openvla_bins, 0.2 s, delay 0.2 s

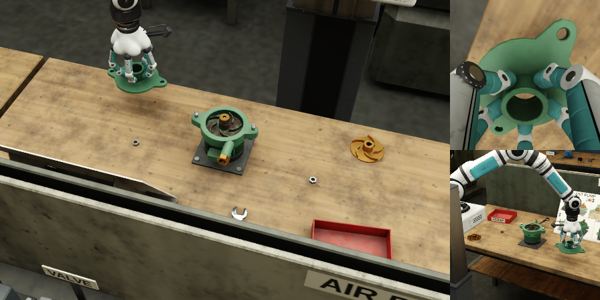R -249 -219 1460, 0 65 76, -66 57 -49, 41, tips 0 -29 146, 28 -9 146, 16 23 146, -16 23 146, -27 -8 146. Base. Camera 1090, 1 -65 -76

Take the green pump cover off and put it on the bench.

128 143 146 128 128 128 42 128 128 128 128 128 128 128 128 128 128 128 128 128 128 128 128 128 128
